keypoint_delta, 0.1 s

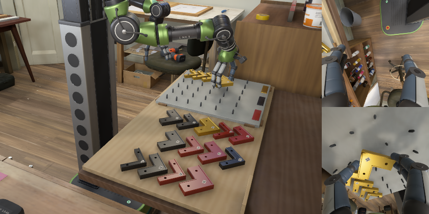R 277 451 1072, -1 100 0, -74 -1 -67, 73, tips 0 -45 146, 12 42 147, -12 48 147. L -4 464 1381, 19 96 -19, -76 27 59, 126, tips 0 75 145, 12 -74 147, -12 -74 147. Base. Camera 1420, 2 48 88, 100 -3 0

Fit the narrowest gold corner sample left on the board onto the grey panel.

R543498551493499489513501510t500506500i500497500m500491500 L500500500 B500500500
